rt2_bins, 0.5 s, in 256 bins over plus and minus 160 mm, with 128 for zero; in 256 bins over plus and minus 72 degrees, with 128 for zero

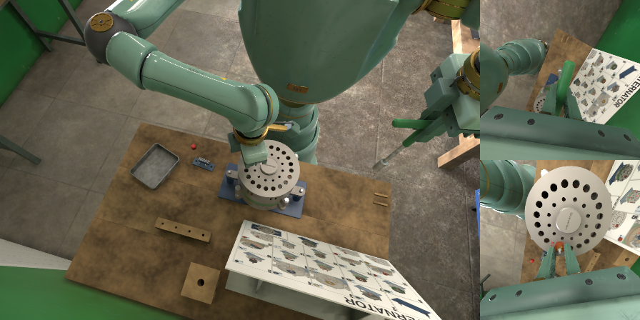R 403 -75 973, 0 0 -100, 86 50 0, 18. L 359 219 1171, 0 -1 -100, 97 23 0, 14. Base. Camera 675 -20 1574, -40 -11 -91, -28 96 0

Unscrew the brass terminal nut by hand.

0 128 128 126 128 128 129 245 128 128 128 128 128 128 255 128 128 128
